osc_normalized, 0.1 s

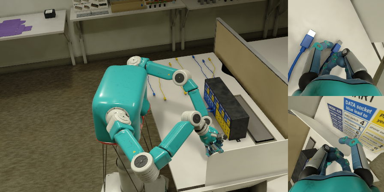R 532 -336 1026, 64 0 -77, -77 0 -64, 0, tips 0 15 98, 19 0 123, 0 -15 75, -18 0 123. L 546 -123 726, 28 -58 -77, 33 -70 64, 0, tips 0 -16 97, 18 0 123, 0 16 72, -18 0 123. Base. Camera 368 -1323 2014, -14 80 -58, 99 13 -7

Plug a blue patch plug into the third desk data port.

[0.000, 0.000, 0.000, 0.000, 0.000, 0.000, 1.00, 0.000, 0.000, 0.000, 0.000, 0.000, 0.000, 0.000, 0.000, 0.000, 0.000, 0.000, 0.000, 0.000, 0.000, 0.000, 0.000, 0.000, 0.000, 1.00, 0.000, 0.000, 0.000, 0.000, 0.000, 0.000, 0.000, 0.000, 0.000, 0.000, 0.000, 0.000, 0.000, 0.000, 0.000]
